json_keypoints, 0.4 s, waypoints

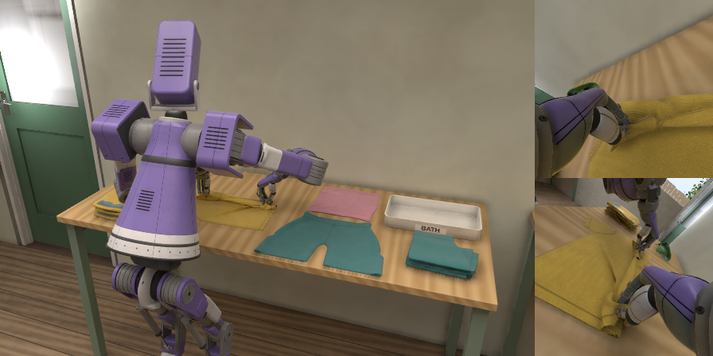R 480 -141 31, 0 0 -100, -3 100 0, 1, tips 17 42 123, 21 58 125, 4 58 125, -12 52 122. L 452 129 34, 0 0 -100, -88 -47 0, 0, tips 16 -47 121, 22 -58 126, 4 -55 125, -12 -50 122. Base. Camera -1120 -778 879, 85 34 -39, 36 -93 -1
{"right": {"points": [481.0, -140.8, 151.1, 480.8, -152.0, 31.1, 480.1, -130.6, 31.1], "thumb": [16.8, 42.0, 122.5], "index": [21.4, 58.2, 125.5], "middle": [3.8, 58.4, 125.1], "ring": [-12.3, 52.1, 121.9]}, "left": {"points": [451.8, 129.3, 154.5, 443.1, 124.8, 34.5, 460.7, 134.2, 34.5], "thumb": [15.8, -47.1, 121.5], "index": [22.4, -58.2, 126.2], "middle": [4.2, -54.8, 125.1], "ring": [-12.2, -49.9, 121.7]}, "base": [0.0, 0.0, 0.000]}

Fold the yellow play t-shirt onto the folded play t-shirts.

{"right": {"points": [480.1, -140.6, 151.7, 480.9, -151.5, 31.8, 480.3, -131.5, 31.6], "thumb": [17.2, 57.0, 116.3], "index": [20.4, 45.7, 120.8], "middle": [3.8, 52.0, 122.2], "ring": [-12.3, 52.9, 121.9]}, "left": {"points": [452.4, 129.1, 155.7, 443.5, 124.9, 35.7, 461.2, 134.2, 35.7], "thumb": [21.1, -78.9, 100.9], "index": [19.2, -30.7, 112.7], "middle": [4.7, -41.9, 118.2], "ring": [-12.2, -49.8, 121.7]}}
